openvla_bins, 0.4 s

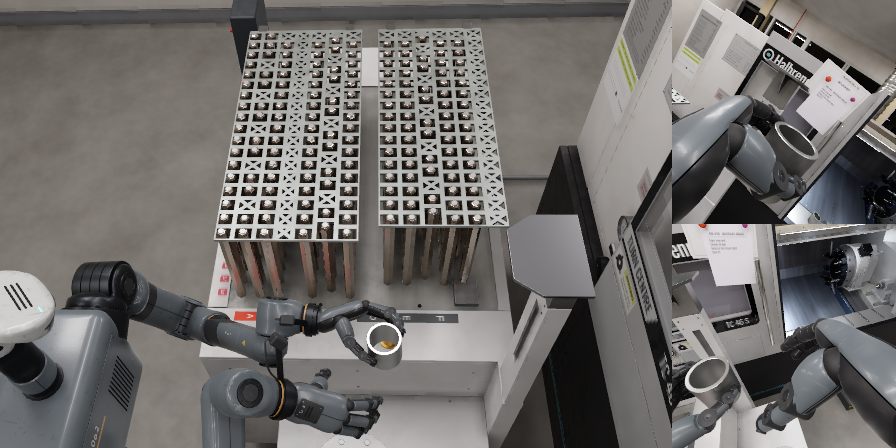R 24 291 1132, 41 -1 91, 81 46 -36, 88, tips 17 -6 124, 28 98 125, 6 99 125, -17 99 121. L 92 227 1228, 72 65 -25, -69 69 -21, 60, tips 17 -8 124, 27 -85 125, 6 -83 125, -16 -81 121. Camera 1944, -5 -58 -81

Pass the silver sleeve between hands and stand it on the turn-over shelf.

125 133 124 129 128 130 234 128 128 128 128 128 128 128 128 128 128 128 128 165 81 89 127 119 116 120 128 128 128 128 128 128 128 128 128 128 128 128
